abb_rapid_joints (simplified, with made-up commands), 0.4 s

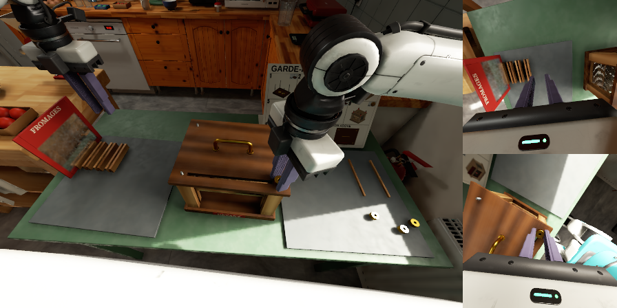R joints 95 30 -83 121 98 -95 -21, 340 -80 211, 0 0 -100, -93 -37 0, 22. L joints 118 57 -117 80 -75 90 19, 506 411 239, 0 0 -100, -1 -100 0, 27. Torso joints 408. Base. Head 6 53. Camera 144 8 550, 60 6 -80, 10 -99 0
T_ROB_R: MoveAbsJ [94.6,30.0,-83.5,120.7,98.0,-95.5,-20.6], v10, fine, tool0;
T_ROB_R: g_MoveTo 21.9;
T_ROB_L: MoveAbsJ [118.0,57.3,-116.5,79.9,-75.0,90.0,18.7], v10, fine, tool0;
T_ROB_L: g_MoveTo 27.1;
Set_torso [408.5];
Set_base [0.0,0.0,0.0];
Set_head [5.7,52.7];

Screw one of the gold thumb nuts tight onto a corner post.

T_ROB_R: MoveAbsJ [95.3,30.6,-84.7,121.1,98.1,-94.3,-4.2], v20, fine, tool0;
T_ROB_R: g_MoveTo 15.5;
T_ROB_L: MoveAbsJ [118.1,57.2,-116.5,79.8,-75.0,90.0,18.7], v10, fine, tool0;
